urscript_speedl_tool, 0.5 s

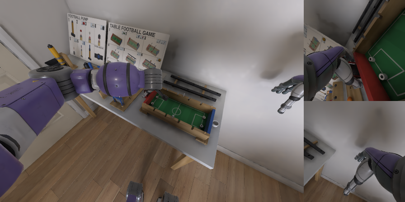R 491 302 247, 0 100 0, 50 0 86, 96, tips 15 -12 123, 21 106 124, 4 106 125, -13 107 122. L -22 414 405, -43 88 20, -44 -1 -90, 51, tips 15 -2 125, 15 -91 126, 7 -44 74, -10 -40 66. Base. Head 14 52. Camera 1236, 0 78 62, 100 0 0

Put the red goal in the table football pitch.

speedl(in_tool([0.000, 0.000, 0.000, 0.00, 0.00, 0.00]), a=5) # right
rq_move(0) # right
set_thumb([0.000, 0.000, 0.000]) # right
set_index([0.000, 0.000, 0.000]) # right
set_middle([0.000, 0.000, 0.000]) # right
set_ring([0.000, 0.000, 0.000]) # right
speedl(in_tool([0.000, 0.000, 0.000, 0.00, 0.00, 0.00]), a=5) # left
rq_move(156) # left
set_thumb([0.000, -0.017, 0.000]) # left
set_index([0.000, 0.019, 0.000]) # left
set_middle([0.000, 0.000, 0.000]) # left
set_ring([0.000, 0.000, 0.000]) # left
set_base([0.000, 0.000, 0.000])
set_head([0.00, 0.00])
